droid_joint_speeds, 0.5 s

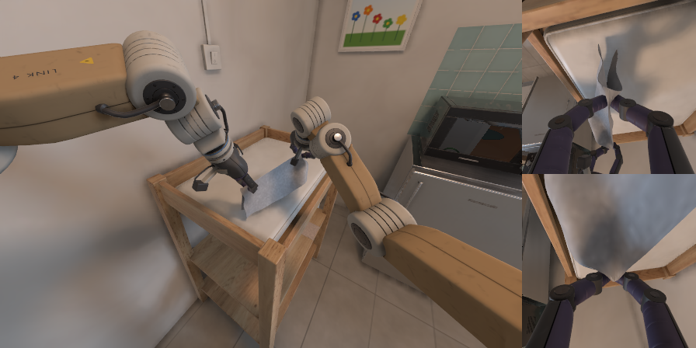R joints 67 4 -22 78 -8 -104 -27, 638 -257 1023, 62 -26 -74, 60 77 23, 0, tips 0 -4 145, 0 8 148. L joints 120 -1 -93 73 -68 11 28, 486 -45 1025, 34 -36 -87, 80 60 6, 0, tips 0 8 145, 0 -8 146. Torso joints 416. Head -10 33. Camera 118 -17 1305, 82 -15 -55, -17 -98 0

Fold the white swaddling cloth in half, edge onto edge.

[0.15, -0.07, -0.03, -0.24, -0.22, -0.17, -0.33, 1.00, 0.000, 0.000, 0.000, 0.000, 0.000, 0.000, -0.22, 0.15, 0.20, -0.22, 0.02, 0.39, 0.00, 1.00, 0.000, 0.002, 0.001, 0.000, 0.000, 0.000, 0.001, 0.00, 0.00]
